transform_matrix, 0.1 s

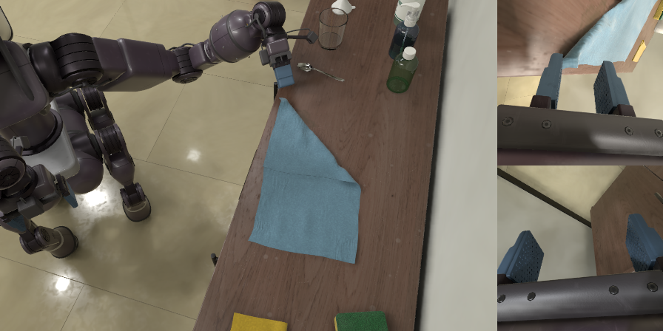R 588 75 955, 0 0 -100, 0 100 0, 94. L 458 700 852, 77 -14 -62, 58 -26 77, 38. Camera 1108 295 1691, -48 20 -85, 47 88 -5
right matrix: -1.000 0.002 0.000 0.588 0.002 1.000 0.002 0.075 0.000 0.002 -1.000 0.955; gripper: 0.094
left matrix: 0.270 0.576 0.771 0.458 0.956 -0.259 -0.141 0.700 0.119 0.775 -0.621 0.852; gripper: 0.038

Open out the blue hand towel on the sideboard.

right matrix: -1.000 0.002 0.001 0.587 0.002 1.000 0.003 0.075 -0.001 0.003 -1.000 0.955
left matrix: 0.391 0.532 0.751 0.476 0.896 -0.407 -0.178 0.686 0.211 0.743 -0.635 0.856
